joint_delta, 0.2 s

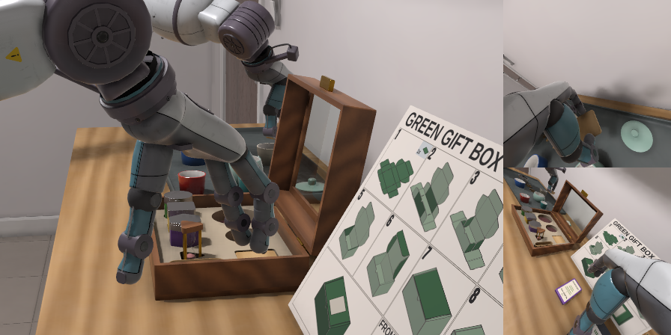R joints 95 88 -49 99 105 -69 -22, 647 -564 165, 0 0 -100, 85 53 0, 119, tips 21 -14 152, 30 130 154, 6 130 155. L joints 143 31 -118 83 72 -81 102, 913 221 99, 1 1 -100, -66 -76 -1, 31, tips 24 -23 137, 24 -93 138, 9 -56 79. Torso joints 358. Base. Camera 582 -1235 423, 17 95 -26, 98 -17 1

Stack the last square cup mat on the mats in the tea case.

R501500501500499499501500t500500500i500500500m500500500 L512525501553483543457485t500493498i501506498m500500500 T499 B500500500
